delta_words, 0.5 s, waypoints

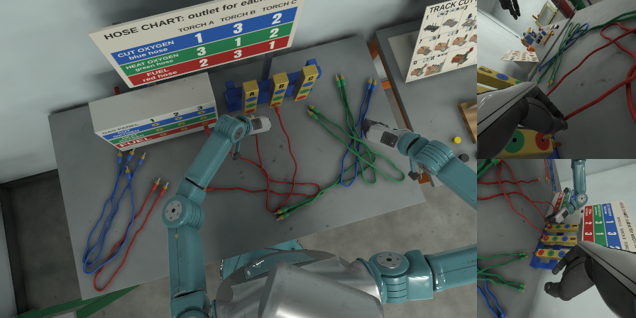R 411 1020 302, 14 77 63, -98 0 21, 10, tips 15 29 124, 15 65 125, 7 44 74. L 68 1194 337, -7 98 20, -95 -1 -30, 0, tips 15 -35 126, 16 -53 126, 6 -45 62. Base. Camera 1274, 0 98 19, 100 0 0

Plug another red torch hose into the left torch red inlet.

R right 0 close 1t500500500i500500500m500500500 L left 1 away 4 tipaway 0 open 1t501479493i504519493m500500501
